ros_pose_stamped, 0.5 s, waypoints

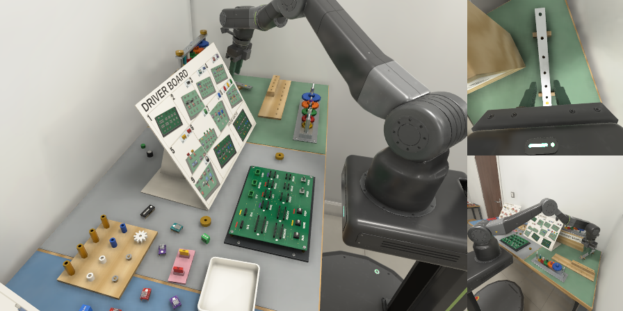R 606 -562 862, 20 -7 -98, -33 -94 0, 34. Camera 305 602 1372, 20 -76 -62, -97 -26 1
pose: {position: {x: 0.6061, y: -0.5621, z: 0.8622}, orientation: {x: 0.980, y: -0.166, z: 0.107, w: 0.017}}
gripper: {position: 0.0344}

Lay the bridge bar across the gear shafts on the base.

pose: {position: {x: 0.6121, y: -0.5648, z: 0.8204}, orientation: {x: 0.970, y: -0.168, z: 0.176, w: 0.032}}
